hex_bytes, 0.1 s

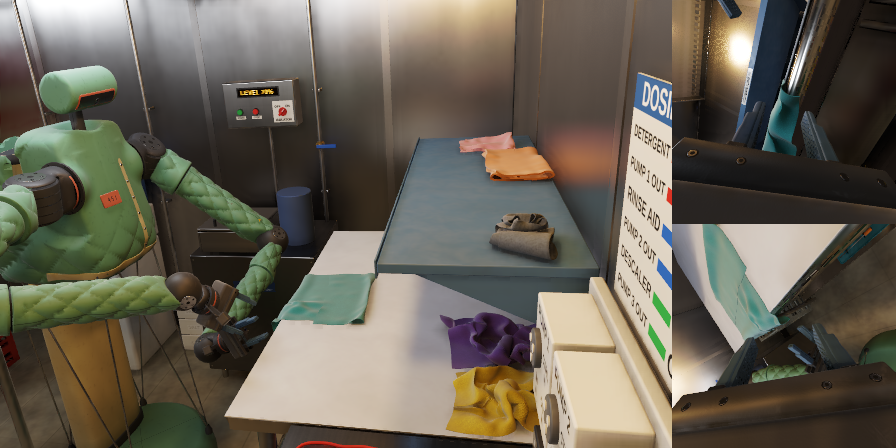R -286 682 1229, 50 67 55, -45 74 -49, 70. L -281 796 1362, 83 -46 -32, 43 89 -16, 46. Base. Camera 1646, -3 34 94, 100 8 0

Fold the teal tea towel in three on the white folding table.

8008008008008008005D67FB82D80C89781F7F48CD800800800
